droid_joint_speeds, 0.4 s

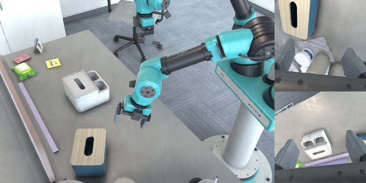R joints -17 27 94 -21 67 26, 612 -200 1109, 0 0 -100, 0 100 0, 94. L joints -12 48 76 -25 42 96, 802 155 989, 33 -11 -94, -89 30 -34, 94. Camera 1012 817 1777, -25 -69 -68, -94 34 0

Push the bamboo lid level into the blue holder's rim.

done
